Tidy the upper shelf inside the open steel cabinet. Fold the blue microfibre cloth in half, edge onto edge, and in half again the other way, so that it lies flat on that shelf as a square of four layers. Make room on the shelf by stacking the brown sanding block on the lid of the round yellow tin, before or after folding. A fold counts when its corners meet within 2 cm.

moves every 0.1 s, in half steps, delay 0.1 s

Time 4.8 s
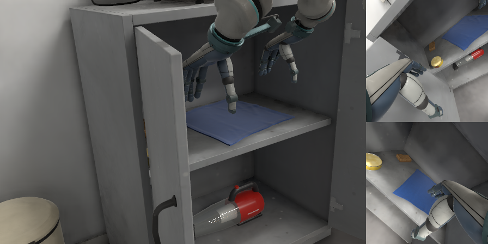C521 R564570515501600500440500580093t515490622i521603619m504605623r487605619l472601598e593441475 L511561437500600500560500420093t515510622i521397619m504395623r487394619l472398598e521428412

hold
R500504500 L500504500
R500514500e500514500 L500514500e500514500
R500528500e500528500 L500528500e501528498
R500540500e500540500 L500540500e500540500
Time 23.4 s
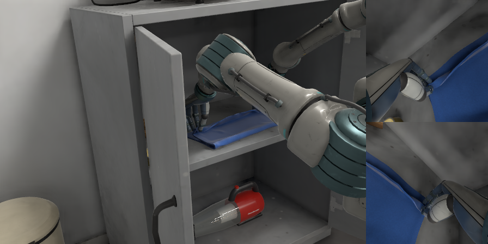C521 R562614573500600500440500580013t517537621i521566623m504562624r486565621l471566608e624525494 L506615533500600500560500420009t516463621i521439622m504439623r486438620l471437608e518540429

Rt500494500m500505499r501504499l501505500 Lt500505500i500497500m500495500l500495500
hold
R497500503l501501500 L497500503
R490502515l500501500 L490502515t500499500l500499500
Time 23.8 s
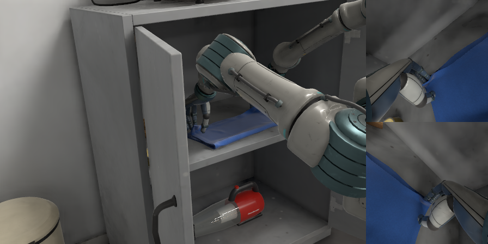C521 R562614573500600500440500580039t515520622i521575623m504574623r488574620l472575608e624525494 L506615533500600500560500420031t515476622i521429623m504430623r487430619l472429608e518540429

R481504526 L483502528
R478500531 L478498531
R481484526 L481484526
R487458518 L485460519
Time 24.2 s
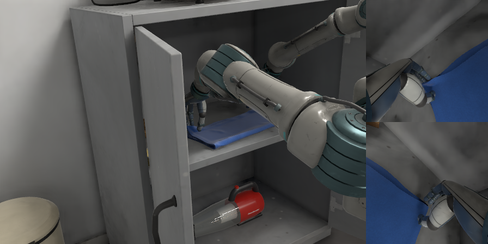C521 R559615578501600500440501580039t515520622i521575623m504574623r488575620l472576607e621531496 L502615538501600500560500420030t515475622i521430623m504430623r487430619l472428608e521547432

R491444513 L495442506
R496444507 L509438474e473444472
R497458503 L526452445e453416447
R498476501 L536468421
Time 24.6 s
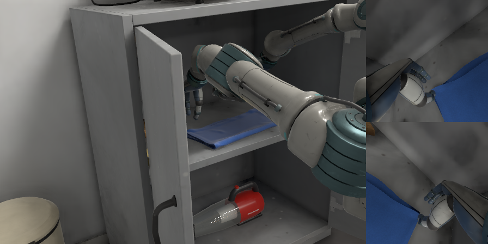C521 R557604581500600500440500580039t515520622i521575623m504574623r488575620l472576607e621530495 L502603537500600500560500420030t515475622i521430623m504430623r487430619l472428608e518538428

L544484408
L545490402e480420429
L545490402e484432432
L545490402e491438434
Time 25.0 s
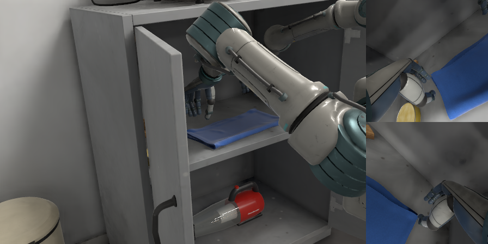C521 R557602581500600500440500580039t515520622i521575623m504574623r488575620l472576607e621529495 L510599520500600501560501420030t515475622i521430623m504430623r487430619l472428608e514523416

L545490404e498444436
L547490401e502450435
L543492404e505458436
L538492414e506466442
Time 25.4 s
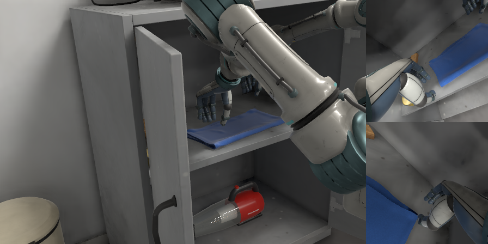C521 R557602581500600500440500580039t515520622i521575623m504574623r488575620l472576607e621529495 L520597499500600501560501420030t515475622i521430623m504430623r487430619l472428608e513511401

L533494428e507472450
L525496449e505482467
L515498471e503492480
L506500486
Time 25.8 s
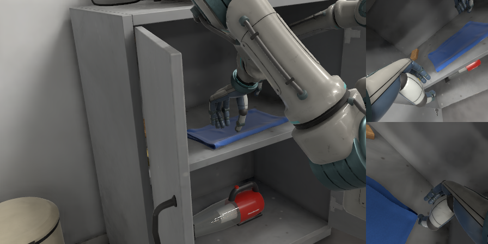C521 R557602581500600500440500580039t515520622i521575623m504574623r488575620l472576607e621529495 L527595484500600501560501420030t515475622i521430623m504430623r487430619l472428608e514505391

L501500496498500501500
hold
hold
hold
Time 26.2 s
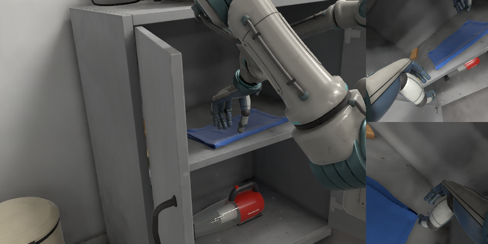C521 R557602581500600500440500580039t515520622i521575623m504574623r488575620l472576607e621529495 L528595483500600500560500420030t515475622i521430623m504430623r487430619l472428608e515504390

R496500495500498500500
R488502487499490498500
R478504475500480494500
R469506465500470492500e486498496
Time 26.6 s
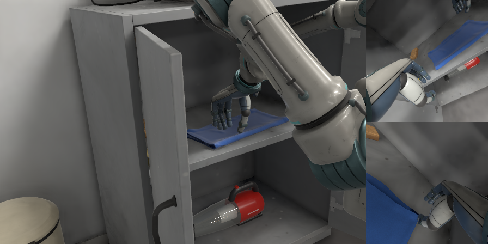C521 R554602578503600500434502575039t515520622i521575623m504574623r488575620l472576607e621529495 L528595483500600500560500420030t515475622i521430623m504430623r487430619l472428608e515504390

R460506453501460489500e477496492
R452508443501452489500e474496491
R445508433501446489500e474498489
R442508427504440491500e472498489
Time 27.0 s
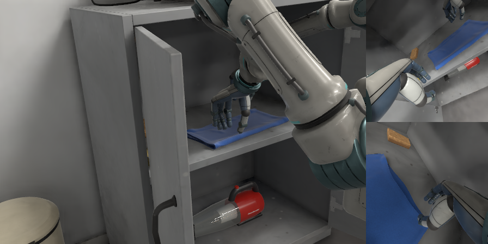C521 R545604567510599503413507549039t515520622i521574623m504574623r488575620l472576607e615528493 L528595483500600500560500420030t515475622i521430623m504430623r487430619l472428608e515504390

R436506421505434494500e473498487
R435504419506430498500e469500486
R436504416507430502500e469500486
R439502420507434504500e471500485
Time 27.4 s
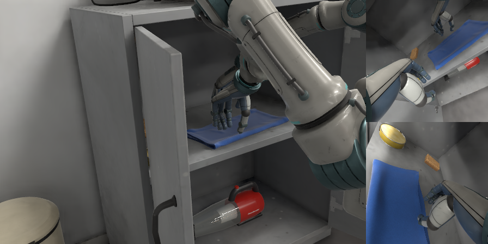C521 R532605552510599512401509507039t515520622i521575623m504574623r488575620l472576607e610528490 L528595483500600500560500420030t515475622i521430623m504430623r487430619l472428608e515504390

R442500423509436508500e473502487
R447500430507442510500e476504488
R453500439508450512500e480502489
R462498446508458512500e481500491
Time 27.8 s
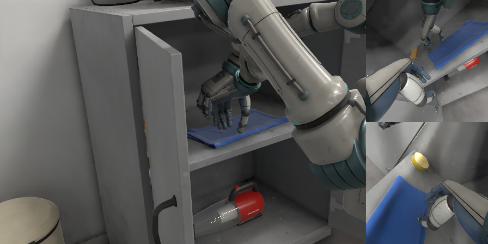C521 R519605536497598519407504463039t515520622i521574623m504574623r488575620l472576607e605528487 L528594483500600500560500420030t515475622i521430623m504430623r487430619l472428608e515504390

R471498458505468509500e487502491
R480498473502478508500e491504496
R490500486501488504500
R496500495
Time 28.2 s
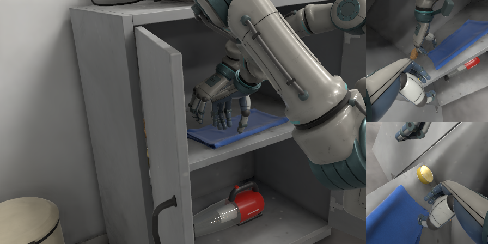C521 R513604528486597521417500444039t515520622i521574623m504574623r488575620l472576607e602528485 L528595483500600500560500420030t515475622i521430623m504430623r487430619l472428608e515504390

hold
hold
R498520501
R494540502
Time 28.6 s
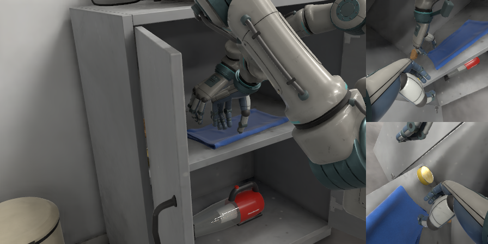C521 R513605528485597521418500443039t515520622i521574623m504574623r488575620l472576607e601528485 L528595483500600500560500420030t515475622i521430623m504430623r487430619l472428608e515504390

R494546502
R496538501501500502500
R498532501
R498528501
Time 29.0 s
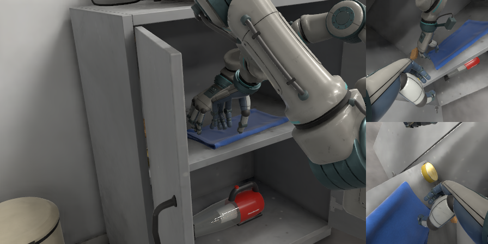C521 R512615528485597521418500443039t515520622i521574623m504574623r488575620l472576607e600534487 L528595483500600500560500420030t515475622i521430623m504430623r487430619l472428608e515504390

R498526501
R500522500
R500514500
hold
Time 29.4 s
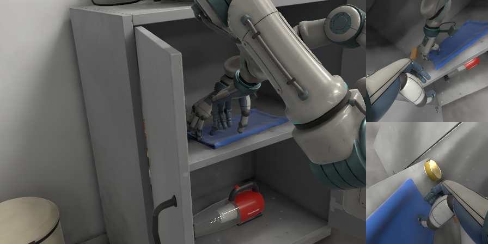C521 R512619528485597521418500443038t515521622i521574623m504574623r488575620l472576607e599536488 L528595483500600500560500420030t515475622i521430623m504430623r487430619l472428608e515504390

hold
Rt500505500i500495500m500495500r500495500l500495500
hold
Ri500495500m500495500r500495500l500494500
Rt500504500i500495500m500495500r500494500l500493500
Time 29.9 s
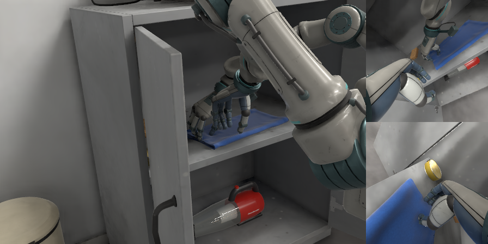C521 R512619528485596522418500443033t515523622i521571623m504571623r488571620l472572608e599536488 L528595483500600500560500420030t515475622i521430623m504430623r487430619l472428608e515504390

Rt501504500i500495500m500495500l500494500
Rt501505500i500494500m500495500r500494500l500494500
Rt501505500i500494499m500495500r500494500l500496500
Rt501505500i500494499m500495500r500494500l500496500
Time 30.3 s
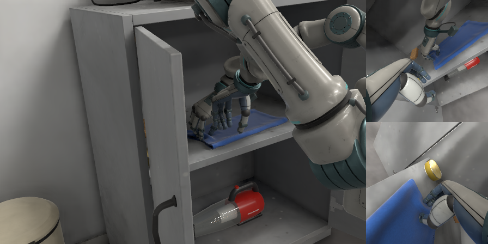C521 R512619528485596522418500443024t514526622i521565623m504565623r488565620l472565608e599536488 L528595483500600500560500420030t515475622i521430623m504430623r487430619l472428608e515504390

Rt501506500m500495500r500494500l500496500
Rt501506500m500495500r500494500l500496500
Rt501506500m500495500r500494500l500496500
Rt501507500m500495500r500494500l500496500
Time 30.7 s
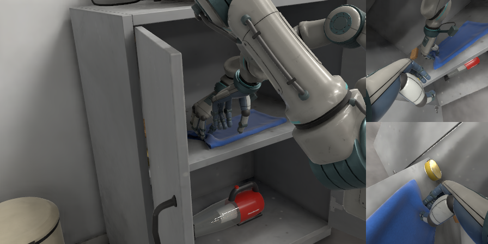C521 R512619528485596522418500443014t514530622i521560622m504559623r488557620l472559608e599536488 L528595483500600500560500420030t515475622i521430623m504430623r487430619l472428608e515504390

Rt501507500m500494500r500494500l500496499
Rt501508499i500503501m500494500r500494500l500495499
Rt501503499m500493499l500496499
Rt501507498i500502500m500496498r500503499l501500500
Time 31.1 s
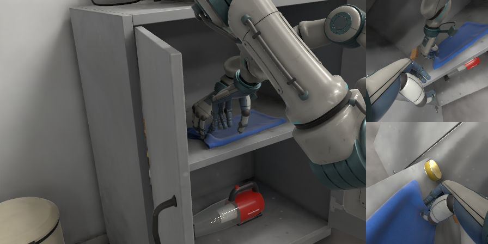C521 R512618528485596522418500443010t514533624i521562623m504555625r487549620l472553607e599536488 L528594483500600500560500420030t515475622i521430623m504430623r487430619l472428608e515504390

Rt503518494i500494499m501493497r500504499
Rt504529488i500488497m501490495
R502502499t505534483i500484496m501488494r500501500
R509486504499498504500t504531484m502487494r500499500l500499500
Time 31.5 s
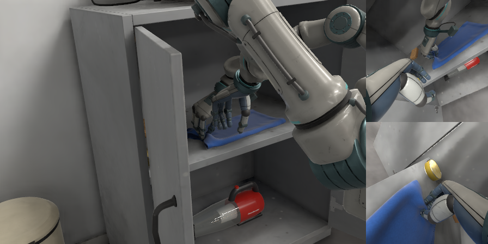C521 R512619528485596522418500443004t515538622i521560622m503555625r488552619l473554607e599536488 L528595483500600500560500420030t515475622i521430623m504430623r487430619l472428608e515504390

R515466510498496509500t504530484i499485495m502486494l500498500
R520452513498496513500t504531484r500498500
R523450514496496514500m501485493l500498500
R528452519496496516500i499484495
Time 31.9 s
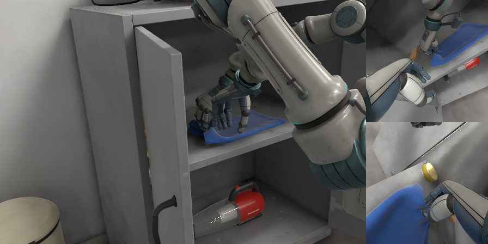C521 R514612530479596520419494441001t515541622i521560622m501554625r488551619l473552607e605533490 L528595483500600500560500420030t515475622i521430623m504430623r487430619l472428608e515504390

R536454525496496516500r500499500
R544454531493494519500t504529484
R549458534493492521500e554504522
R544468531495494518500e545506518
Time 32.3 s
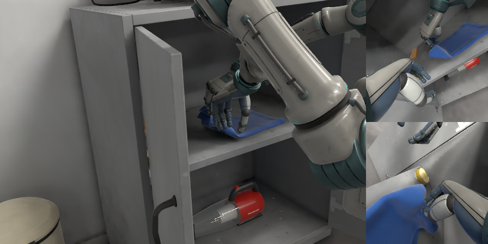C521 R522602534466593516423483439000t516542622i521560622m501553625r487549619l472551606e616530494 L528595483500600500560500420030t515475622i521430623m504430623r487430619l472428608e515504390

R534478524496496514500e533508513
R518488513
R506498505499498502500
hold
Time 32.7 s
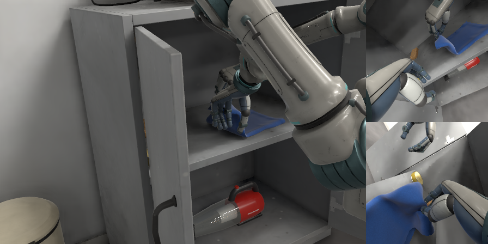C521 R529597539456589512427473437000t516542622i521560622m501554625r487549619l472551606e623531497 L528595483500600500560500420030t515475622i521430623m504430623r487430619l472428608e515504390

hold
hold
hold
R500500500
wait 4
R517510514500502494500
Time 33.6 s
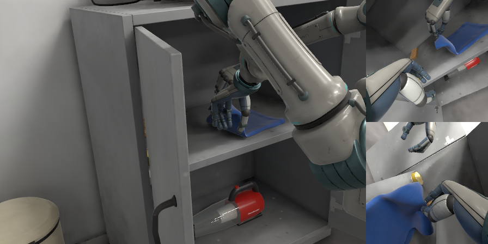C521 R528597539456589512428473437000t516542622i521560622m501554625r487549619l472551606e623532497 L528595483500600500560500420030t515475622i521430623m504430623r487430619l472428608e515504390

R533520528501504489500
R544528537501504487500
R550530542502506485500
R546530539503506482500
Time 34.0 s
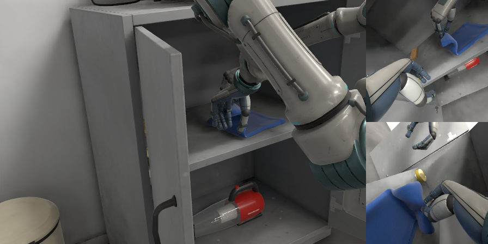C521 R536602546464592513424479438000t516542622i521560622m501554625r487549619l472551606e624534498 L528595483500600500560500420030t515475622i521430623m504430623r487430619l472428608e515504390

R540528532505506480500
R537528529507506479500
R537526527507506479500t504530484r500499500l500499500
R534520525504504486500
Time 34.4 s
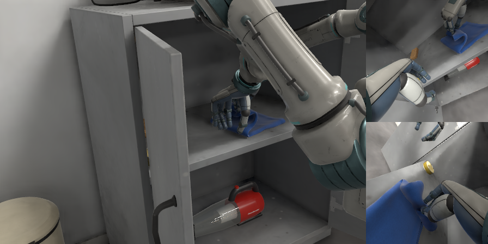C521 R545607552476596517420491441000t516541622i521560622m501553625r487549619l472551606e623535498 L528595483500600500560500420030t515475622i521430623m504430623r487430619l472428608e515504390

R531514522504502493500
R531508520503502495500t504530483i499483494m504486493
R526504518503502495500
R513502511
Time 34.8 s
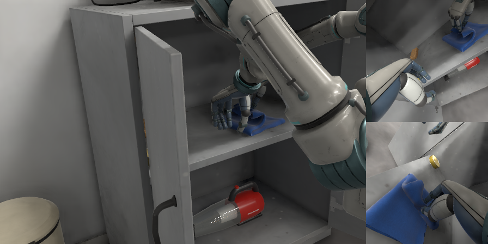C521 R552610557484597520418498443000t516541622i522560622m501553625r487548619l472550606e623536498 L528595483500600500560500420030t515475622i521430623m504430623r487430619l472428608e515504390

hold
R500500500m502485493
hold
hold
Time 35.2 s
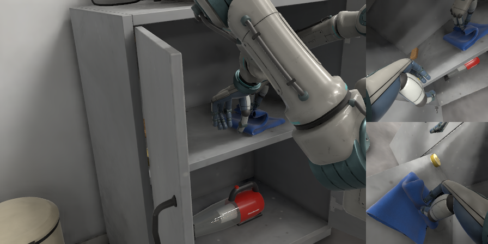C521 R554611558485597521418500443000t517541622i523560622m504554625r487548619l472550606e623536499 L528595483500600500560500420030t515475622i521430623m504430623r487430619l472428608e515504390

hold
Ri497483494
hold
R501500502
R508500506
R517500508
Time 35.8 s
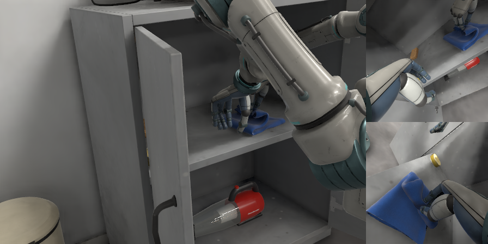C521 R554611559485597521418500443001t518541622i523560622m506554625r487548619l472550606e623536499 L528595483500600500560500420030t515475622i521430623m504430623r487430619l472428608e515504390

R514500506
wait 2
R500500500
hold
Rt500522489i497488497m498491495r500505501l499504501
Rt498502496i498500499m498507499r499516502l499513502
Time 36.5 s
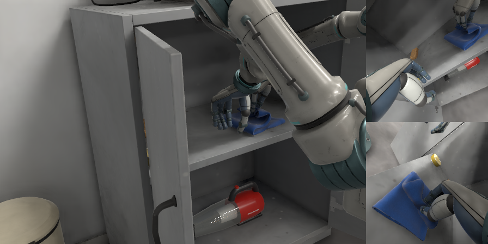C521 R556611560485597521418500443001t518541622i523560622m506554625r487548619l472550606e625536499 L528595483500600500560500420030t515475622i521430623m504430623r487430619l472428608e515504390

Rt497486500i499508501m498514498r499520500l500520502
Rt497483500i500510501m500514499r500515499l501515501
Rt498483500i500510500m500512497r501509499l502507500
Rt499493500i500504500m500505499l501504500
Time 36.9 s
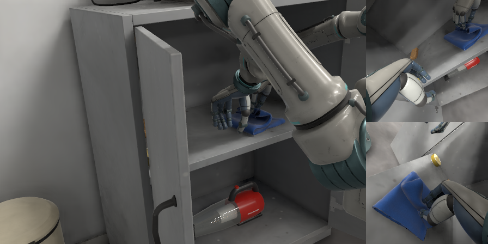C521 R556611560485597521418500443020t516531622i521567623m504566624r487567620l472568608e625536499 L528595483500600500560500420030t515475622i521430623m504430623r487430619l472428608e515504390

Rt500499500i500500499m500501499
R502500501
R511502509502500499500m500499500
R523502516501500498500
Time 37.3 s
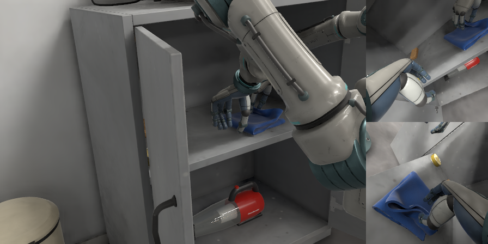C521 R557611560485597521418500443031t515524622i521570623m504571623r488571620l473572608e625536499 L528595483500600500560500420030t515475622i521430623m504430623r487430619l472428608e515504390

R531504520501502498500
R533504522503502497500
R533502520503502495500
R533496513503500495500
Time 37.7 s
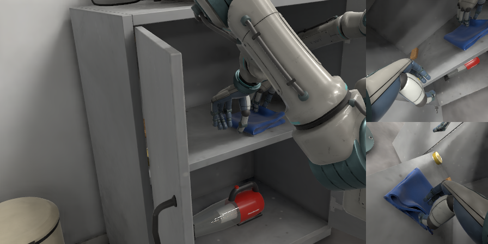C521 R563611564487596523417502444030t515524622i521570623m504570623r488571620l473572608e627537500 L528595483500600500560500420030t515475622i521430623m504430623r487430619l472428608e515504390

R533482493507502494500
R533464472510504493500e531420470
R530460466512504492500
R523470471509502493500
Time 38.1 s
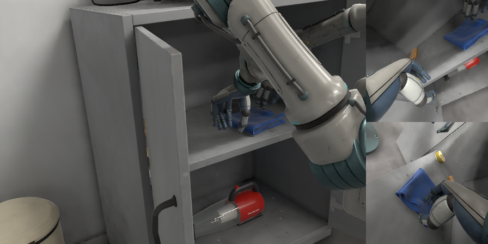C521 R571606562492595529416510446030t515524622i521570623m504570623r488571620l473572608e633525495 L528594483500600500560500420030t515475622i521430623m504430623r487430619l472428608e515504390

R514486483
R505494494
hold
hold
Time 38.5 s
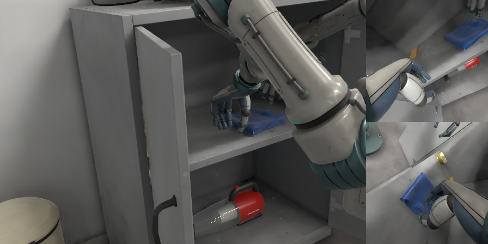C521 R573603559494595532416513447030t515524622i521570623m504570623r488571620l473572608e635521493 L528595483500600500560500420030t515475622i521430623m504430623r487430619l472428608e515504390

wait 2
R500500500499502498500
R502502501499508496500
R506504505496516495500e500500500
R507508509494524493500
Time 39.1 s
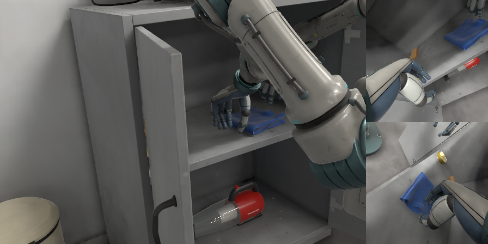C521 R574603559496595531415514449030t515524622i521570623m504570623r488571620l473572608e634521493 L528595483500600500560500420030t515475622i521430623m504430623r487430619l472428608e515504390

R509510510493530491500e496502501
R510510512492538488500e496500499
R510510514492546488500e494500500
R509510518493554490500e493498498
